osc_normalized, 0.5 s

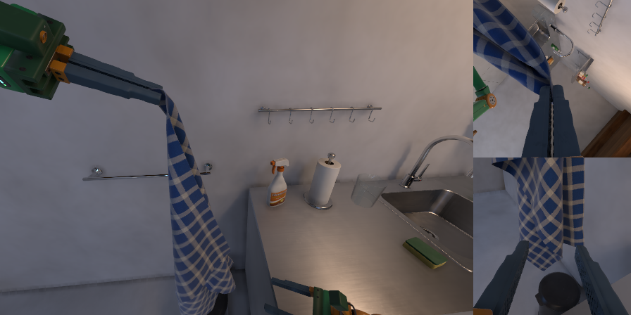R 331 -121 1013, 49 81 -33, 85 -52 -2, 54. L 401 92 1503, 26 -89 -38, 72 -8 69, 2. Head -5 28. Camera 144 -9 1529, 88 -8 -47, -9 -100 0

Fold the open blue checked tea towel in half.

[0.000, 0.000, 0.000, 0.000, 0.000, 0.000, -0.34, 0.000, 0.000, 0.000, 0.000, 0.000, 0.000, 0.93, 0.000, 0.000]
